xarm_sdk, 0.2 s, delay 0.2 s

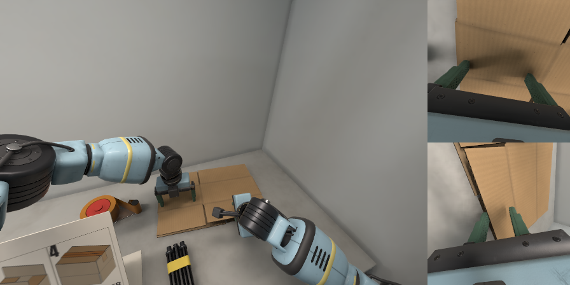R 525 -81 844, 60 10 -79, 78 15 61, 40. L 586 136 822, 2 -3 -100, 17 -98 4, 110. Base. Head 0 34. Camera 186 -1 1364, 83 0 -56, 0 -100 0
right.set_servo_cartesian([524.5, -80.8, 843.7, 142.6, 0.4, 100.4])
right.set_gripper_position(312)
left.set_servo_cartesian([585.5, 136.2, 821.9, 178.0, -0.5, 10.0])
left.set_gripper_position(850)
base.move(0.0, 0.0, 0.0)
head.move(-0.1, 34.3)

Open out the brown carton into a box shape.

right.set_servo_cartesian([527.7, -78.2, 856.3, 134.4, -0.1, 100.8])
right.set_gripper_position(307)
left.set_servo_cartesian([583.2, 136.0, 816.0, 178.1, -0.2, 9.2])
base.move(0.0, 0.1, 0.0)
head.move(-0.1, 34.4)
